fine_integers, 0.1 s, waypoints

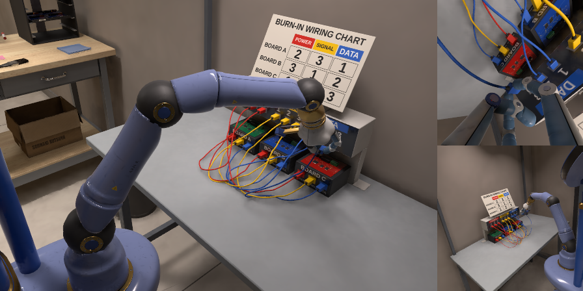R 653 -208 1041, 54 5 -84, 83 13 55, 23, tips 0 28 100, 15 5 143, -13 4 143. Base. Camera -133 -618 1569, 59 61 -53, 73 -68 3
65264,-20754,104118,17533,20303,5760,2257,0,2813,10024,1509,524,14320,-1314,408,14292,0,0,0

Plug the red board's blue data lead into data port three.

68771,-20538,103244,18105,19352,5687,845,0,2804,10031,-190,363,13469,308,281,13440,1,59,3
